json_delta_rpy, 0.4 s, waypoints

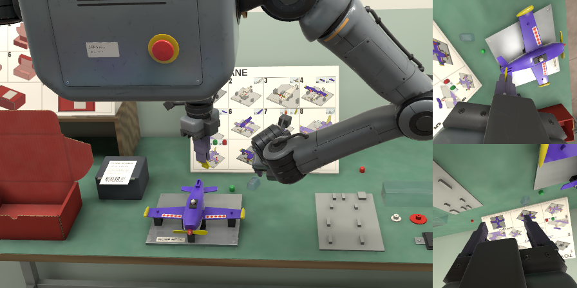R 308 -227 929, 65 -7 -75, 12 99 1, 80. L 353 -35 945, 0 0 -100, -81 58 0, 3. Base. Camera -936 -234 1737, 86 11 -50, 9 -99 -5

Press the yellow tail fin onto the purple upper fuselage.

{"right": {"position": {"x": -2.1, "y": -13.9, "z": 6.7}, "rotation": {"roll": 1.8, "pitch": 13.3, "yaw": -18.1}}, "left": {"position": {"x": 1.6, "y": 9.9, "z": -10.4}, "rotation": {"roll": -0.1, "pitch": 0.1, "yaw": -21.9}, "grip": 0.00}, "base": {"forward": -0.1, "left": 0.0, "turn_left": 0.0}}
